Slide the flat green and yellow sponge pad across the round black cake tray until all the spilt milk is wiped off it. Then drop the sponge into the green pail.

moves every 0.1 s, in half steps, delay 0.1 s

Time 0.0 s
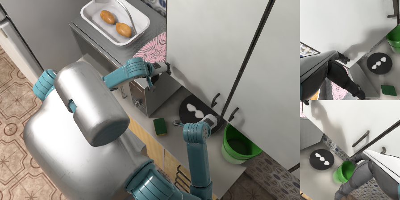C564 R544788355500600500571500570096t515488623i521606624m504606625e532781278 L499780411500600500429500429096t515512623i521394624m504394625e429782403

hold
Re518488492
Re545468483
Re560452478
Re561446480
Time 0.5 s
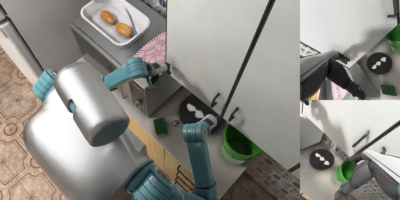C564 R544788355500600500571500570096t515488623i521606624m504606625e537778277 L499780411500600500429500429096t515512623i521394624m504394625e429782403

Re558442483
Re555440487
Re549440490
Re544442494
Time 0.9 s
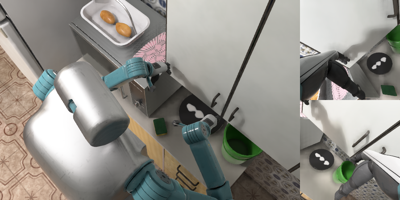C564 R544788355500600500571500570096t515488623i521606624m504606625e549766273 L499780411500600500429500429096t515512623i521394624m504394625e429781403

Re539442498
Re535442499
Re532442502
Re528444503
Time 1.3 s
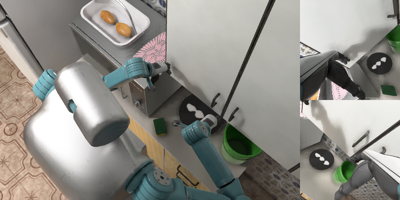C564 R544788355500600500571500570096t515488623i521606624m504606625e558753273 L499780411500600500429500429096t515512623i521394624m504394625e429782403

Re525444505
Re521446508
Re520446508
R495502504t500504501i500497501m500496500e516456516 L494504502
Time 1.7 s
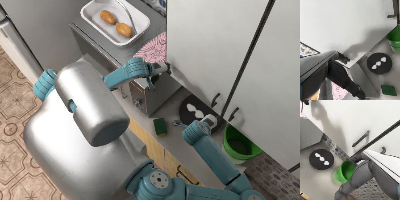C564 R544788355500600500571500570096t515488623i521606624m504606625e564741274 L499780411500600500429500429096t515512623i521394624m504394625e429781403

R483510514503506501500t500506502i500496501m500498500e505490530 L478512511496502499500e470500518
R468522525503510503500t500499500i500499500m500499500e497524549 L456522520492504501500e440502528
R453532536505514503500t500501500i500499500m500498500e490542566 L433530532487504500500e412506520
R444538541505518503500e484542581 L414536538485506500500
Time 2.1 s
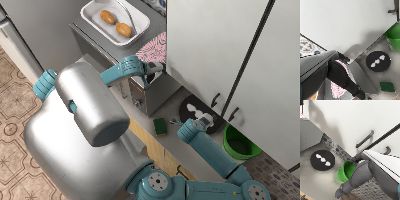C564 R539791359499600502575500567096t515490624i521603625m504604625e565739280 L493784414500600496428497431096t515512623i521394624m504394625e423782406

R441540544505518503500e477544585 L405536537484506503500
R443538546507518502500e469548579 L402534536485506505500
R444538548507518502500e461550576 L402532534485504505500
R447536551506518504500e456546571 L400532530485504507500
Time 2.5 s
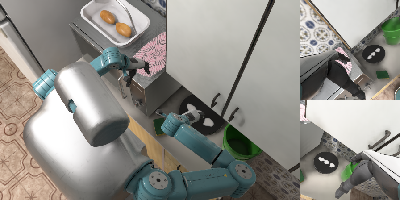C564 R527799369497600507583498556095t515492624i521602625m504602625e560748298 L472791422497599485425488435096t515512623i521394624m504394625e399782406

R448534555506518504500e451542568 L399532526488502508500
R449532556507520502500e446538568 L400534522492500507500
R451530558507520502500 L400538515494498508500
R455528561508520504500 L400540509497498511500
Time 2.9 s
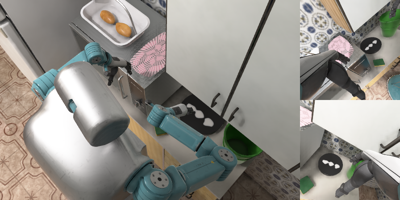C564 R516807381496599511590498543094t515493624i521602625m504602625e550758313 L450798427493597477425479437096t515512623i521394624m504394625e377778401

R455528563508520504500t500499500 L403546504501498510500e429476435
R458526564508518504500 L406550503506496511500
R458524564508518504500 L407552498507494510500
R459524562507518502500e436508550 L415550496507494510500
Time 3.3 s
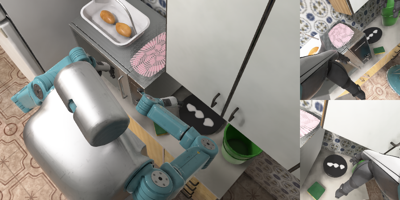C564 R506813395495599516596500529096t515492624i521602625m504602625e536764325 L429808428486597478428475435096t515512623i521394624m504394625e360773388

R466520551507514502500 L434538496507496508500
R478512535504510501500 L457524497506498506500
R489506518503506501500 L480510498
hold
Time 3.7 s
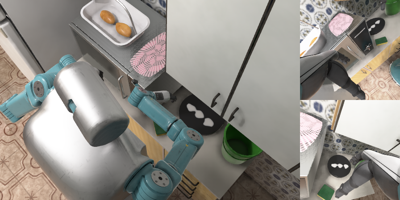C564 R500816405496598520598500520095t515492624i521602625m504602625e524765334 L416815427482597482431475432096t515512623i521394624m504394625e353768375

hold
hold
hold
L500502500
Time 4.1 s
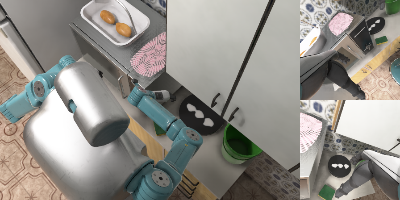C564 R500816405496598520598500519095t515492624i521602625m504602625e523765334 L416815427482597482431474432096t515512623i521394624m504394625e352768374

R500506500 L500506500
R500514500e500514500 L502514499e499512503
R500524500e503524501 L502524499e497524505
R500532500e503534501 L500532500e497532505
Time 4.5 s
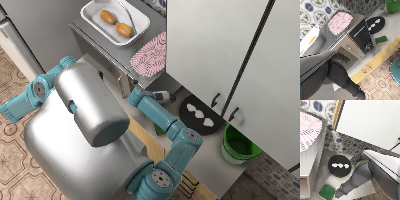C564 R500819405496598520598500519095t515492624i521602625m504602625e523766334 L416818427482597482431475432096t515512623i521394624m504394625e352769374

R500538500e502540499 L500538500e499536503
R500546500e499544498 L500544500e499540503
R500552500e497546499 L500552500e500542500
R500550500e499546498 L500552500e500542500
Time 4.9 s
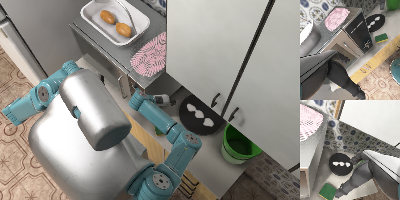C564 R500828405496598520598500519095t515492624i521602625m504602625e523775334 L416827427482597482431474432096t515512623i521394624m504394625e352776375

R500546500e500546500 L500548500e500542500
R500544500e502544499 L500542500e499540503
R500542500e502544499 L500542500e499540503
R500542500e503544501 L500542500e501540502
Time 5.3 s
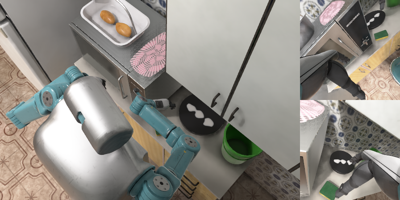C564 R500838405496598520598500519095t515492624i521602625m504602625e523785334 L416837427482597482431474432096t515512623i521394624m504394625e352785375

R500544500e501544502 L500544500e501542502
R500546500e500544500 L500544500e501542502
R500542500e503544501 L500542500e501540502
R500542500e503544501 L500544500e501540502
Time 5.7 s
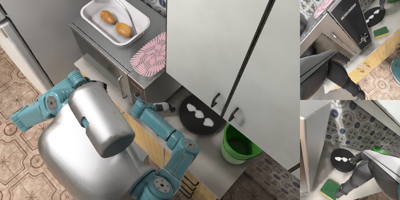C564 R500848405496598520598500519095t515492624i521602625m504602625e523794334 L416847427482597482431474432096t515512623i521394624m504394625e352794375

R500542500e503544501 L500542500e501540502
R500544500e503544501 L499542498e500540500
R500544500e503546501 L500544500e500540500
R500544500e503546501 L500546500e501540502
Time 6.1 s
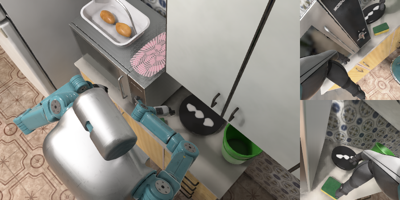C564 R500857405496598520598500519095t515492624i521602625m504602625e524804335 L416856427482597482431474432096t515512623i521394624m504394625e351803375

R500544500e503546501 L500544500e501540502
R500544500e503546501 L500542500e501540502
R500542500e503546501 L500542500e501540502
R500544500e503546501 L500544500e503540501
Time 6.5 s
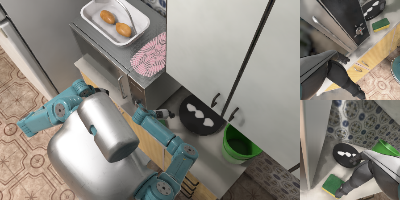C564 R500867405496598520598500519095t515492624i521602625m504602625e524814335 L416865427482597482431474432096t515512623i521394624m504394625e351812375

R500542500e503544503 L498542501e503538501
R500542500e503544503 L498540501e501538502
R500542500e503546503 L500542500e501538502
R500544500e503546503 L500544500e503538501
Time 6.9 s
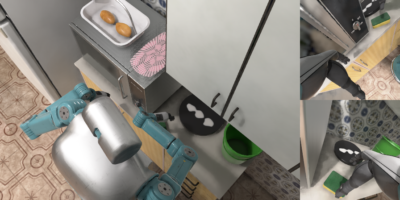C564 R500876405496598520598500519095t515492624i521602625m504602625e525824336 L416875427482597482431474432096t515512623i521394624m504394625e351820375

R500542500e505544503 L500542500e503538501
R500538500e506544504 L500538500e501536502
R500530500e506544506 L499532498e499534503
R500522500e506532504 L500522500e499524503
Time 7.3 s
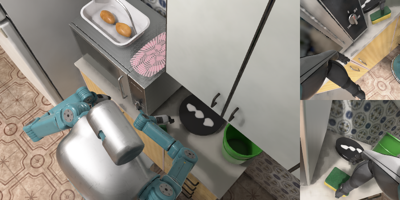C564 R500884405496598520598500519095t515492624i521602625m504602625e526833336 L416883427482597482431474432096t515512623i521394624m504394625e351828375

R500512500e503516501 L500512500e501512502
hold
R500502500
hold
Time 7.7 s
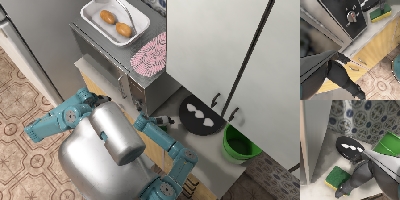C564 R500886405496598521598500519095t515492624i521602625m504602625e527838337 L416885427482597482431474432096t515512623i521394624m504394625e351831375

hold
hold
R497522499t500504500i500495500m500496500
R497544499t500509500i500489500m500490500
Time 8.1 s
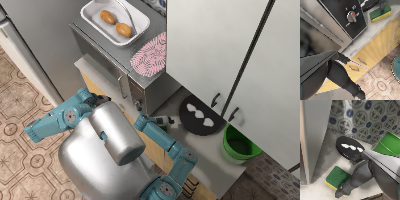C564 R500887405496598521598500519095t515492624i521602625m504602625e527838337 L416885427482597482431474432096t515512623i521394624m504394625e351831375

R497554499t500511500i500488500m500488500
R497552499t500510500i500488500m500488500
R499542498t500511500i500489500m500488500
R499530498t500510500i500495500m500495500
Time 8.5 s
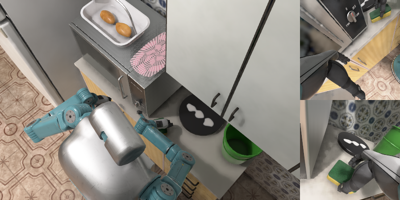C564 R499898405496598520598500519068t515504625i521587625m504588625e524841335 L416885427482597482431474432096t515512623i521394624m504394625e351831375

R500518500t500503500i500496500m500495500e491512490
R500512500t500503500e491512490
Rt500503500e494508494
hold
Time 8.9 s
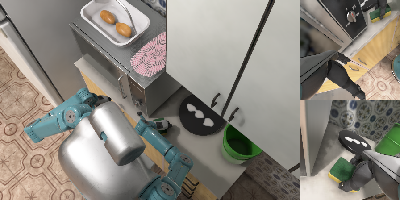C564 R499901405496598521598500519059t516509625i521582625m504583625e522843334 L416885427482597482431474432096t515512623i521394624m504394625e351831375

Ri500498500
Rt500508500i500494500m500497500
R499500498t500513499i500491499m500495499
R503486497t500514499i500491499m500494499
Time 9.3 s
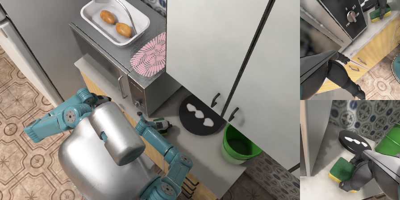C564 R499901405496598521598500519054t516511625i521580625m504582625e521844333 L416885427482597482431474432096t515512623i521394624m504394625e351831375

R509466495i500492499m500494499
R518444496t500508499
R527434500500498500500t500505499i500496500
R545444511500488500500t500503500m500496500e551472500
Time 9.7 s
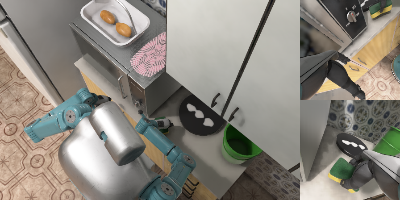C564 R502892404496598521598500520045t516517624i521575625m504578625e525843333 L416885427482597482431474432096t515512623i521394624m504394625e351831375

R567462525500478500500t500502500i500498500m500497500e563464494
R579480537500474500500t500502500e562464490
R584492546500474500500e552466492
R583500555500480500500t500503500i500499500e532470502
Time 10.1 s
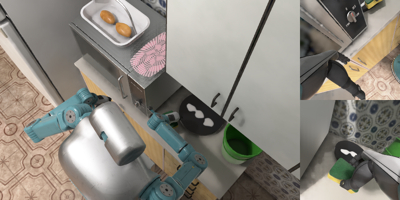C564 R516885410493598520594500535048t515514624i521575625m504577625e537836332 L416885427482597482431474432096t515512623i521394624m504394625e351831375

R577502563500490500500t500503500e513472515
R571502570500496500500t500503500m500498500e495474531
R568504573e483474539
R562512568e476472543
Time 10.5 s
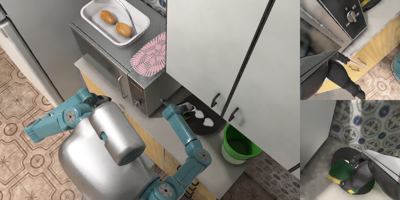C564 R532885424491598518591500542049t515513625i521576625m504578625e540830335 L416885427482597482431474432096t515512623i521394624m504394625e351831375

R555520560t500503500e471468547
R542522545e469476540
R529518531
R513512515 L500500500
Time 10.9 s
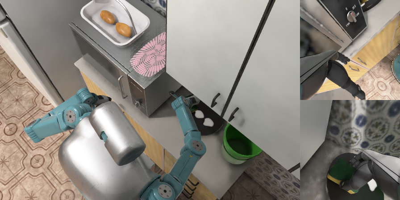C564 R543889435491598518591501542050t515512625i521576625m504578626e535823344 L416885427482597482431474432096t515512623i521394624m504394625e351831375

hold
hold
hold
R500510500
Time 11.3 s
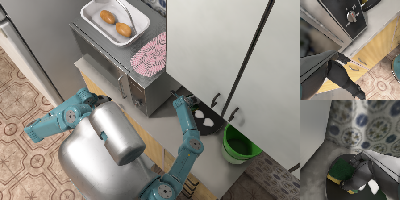C564 R544890436491598519591500542050t515512625i521576625m504578626e532823346 L416885427482597482431474432096t515512623i521394624m504394625e351831375

R500516500
R498518501
R501516497
R514512485
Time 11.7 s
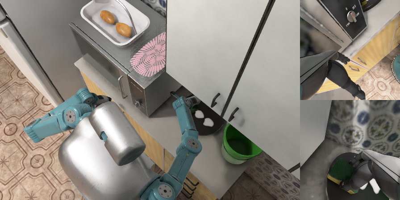C564 R544893436491598519591500542050t515512625i521576625m504578626e530824347 L416885427482597482431474432096t515512623i521394624m504394625e351831375

R527506472
R535502464
R538500461500502500500
R539500458
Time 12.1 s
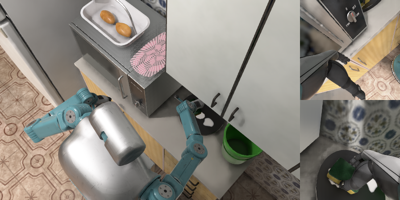C564 R550894430492598519591500541050t516512625i521576625m504578626e536826342 L416885427482597482431474432096t515512623i521394624m504394625e351831375

R539502458e543500459
R540502460e542496461
R540500460e538498461
R539500458e533500458
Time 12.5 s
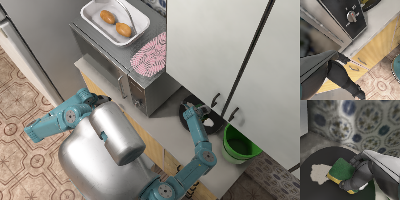C564 R558894422492598519591500541051t516512625i521576625m504578626e545826333 L416886427482597482431474432096t515512623i521394624m504394625e351831375

R539502458500502500500e531498459
R540502460
R540500460
R536500463
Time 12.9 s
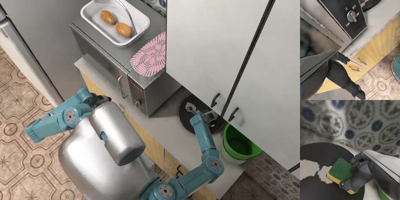C564 R567894413492598519592500540051t516512625i521576625m504578626e552826324 L416885427482597482431474432096t515512623i521394624m504394625e351831375

R530502469
R517502482
R506500494
hold
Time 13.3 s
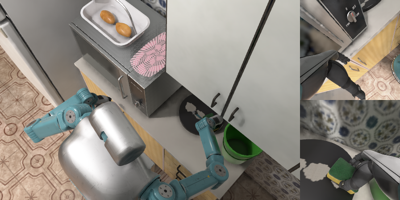C564 R572894407492598519592500540051t516512625i521576625m504578626e556826318 L416885427482597482431474432096t515512623i521394624m504394625e351831375

hold
R500480500506500498500
R502454499512502498500
R501424497520502498500e528480462
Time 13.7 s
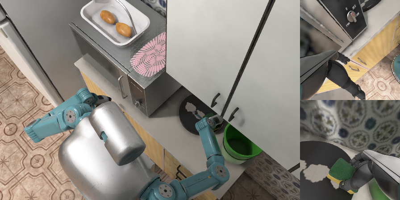C564 R572891407493597522592498540051t516512625i521576625m504578626e557825317 L416886427482597482431474432096t515512623i521394624m504394625e351831375

R501404496527500493500e531474454
R498394494529500493500e528476451
R496392493529500493500e523480453
R497392490531500492500e521482453
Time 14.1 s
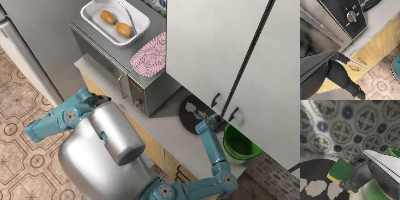C564 R572870407497591540592486537050t516512625i521576625m504578626e563821308 L416885427482597482431474432096t515512623i521394624m504394625e351831375

R498394488533500491500e517482455
R503398482533502491500e516484451
R510398474533502491500e513484448
R521406460533502491500e511484436
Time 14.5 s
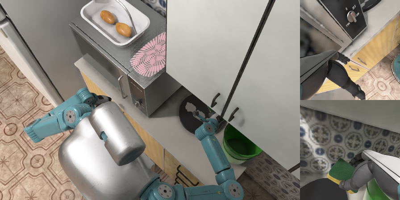C564 R572847404503579561591472531050t516512625i521576625m504578626e567817298 L416886427482597482431474432096t515512623i521394624m504394625e351831375

R531418448531504492500e508480426
R546438433525506494500
R556460425519508494500
R562486419511508494500
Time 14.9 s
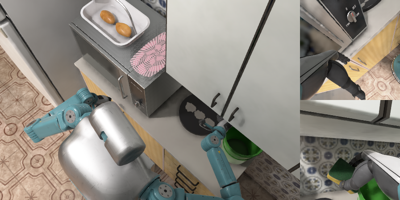C564 R581830392510564576590461521050t516512625i521576625m504578626e568813282 L416885427482597482431474432096t515512623i521394624m504394625e351831375

R566508418503508497500
R567524420499508498500e487470427
R561530423496508499500
R545526439494508502500
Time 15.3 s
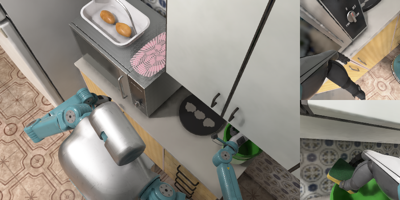C564 R595832375516562577590458515050t516512625i521576625m504578626e566808264 L416885427482597482431474432096t515512623i521394624m504394625e351831375

R531520459496506501500
R517510480
R506504492
hold
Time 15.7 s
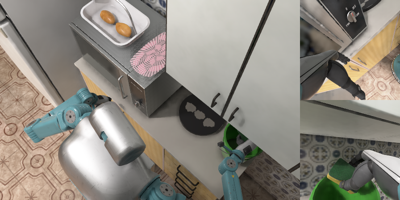C564 R601836367518564575590459513050t516512625i521576625m504578626e564805257 L416885427482597482431474432096t515512623i521394624m504394625e351831375

hold
Ri500499500m500498500
Rt500498500i500505501m500504500
Rt499488501i500516502m500516501
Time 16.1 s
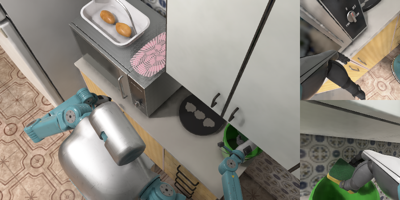C564 R601836367518564575590459513051t516511625i521577626m504578626e564804257 L416885427482597482431474432096t515512623i521394624m504394625e351831375

Rt500482500i500522500m500522500
Rt500484499i500517499m500519499
Ri500510498
Rt500497499m500503499
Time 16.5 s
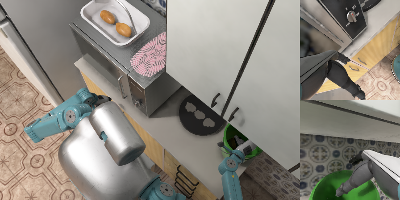C564 R601836367518564575590459513092t515493625i521600626m504600626e564804257 L416885427482597482431474432096t515512623i521394624m504394625e351831375

hold
hold
hold
R489490485499494503500
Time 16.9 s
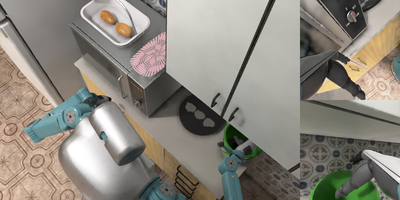C564 R601836367518564575590459513095t515492624i521602625m504602625e564804257 L416885427482597482431474432096t515512623i521394624m504394625e351831375

R474480464500488506500
R454476443499482509500
R437480428497478511500
R429484422496476514500
